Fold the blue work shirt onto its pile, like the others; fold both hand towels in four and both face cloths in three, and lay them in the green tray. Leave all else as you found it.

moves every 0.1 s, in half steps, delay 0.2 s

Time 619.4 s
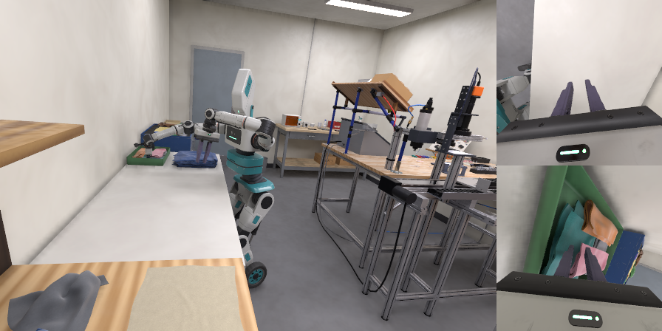C517 R311649740471565570474424560028e395583722 L444604577483598493415482451030e526546555

R488504527
R491502521
R494502515
hold
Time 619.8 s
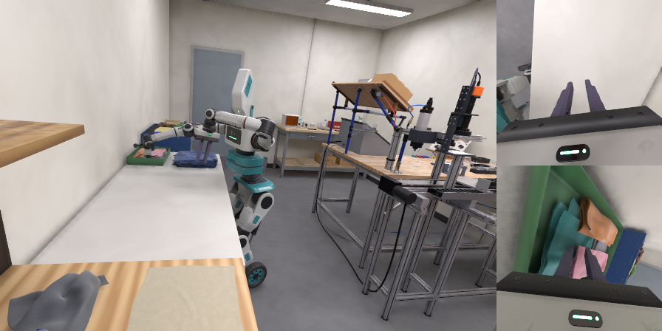C517 R309650745472565571475424560028e396586721 L444604577483598493415482451030e526546555

hold
hold
R500500502
R497502508500500502500
R492502513
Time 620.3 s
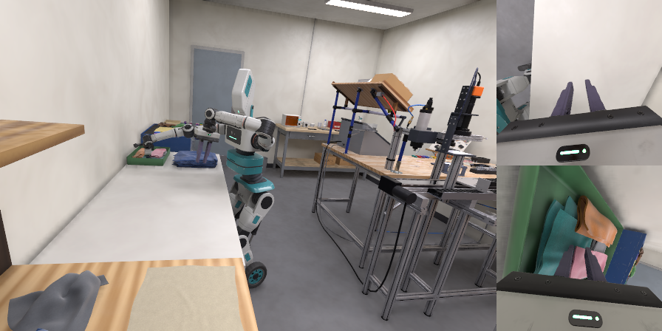C517 R308650747472565571475424560028e396587721 L444604577483598493415482451030e526546555

hold
hold
hold
hold
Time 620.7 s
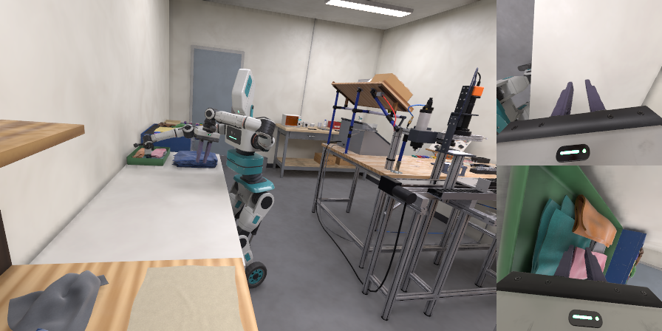C517 R307650749472565571476424560028e396588721 L444604577483598493415482451030e526546555

R500502502500500500472
R497504504
R497504504
hold
hold
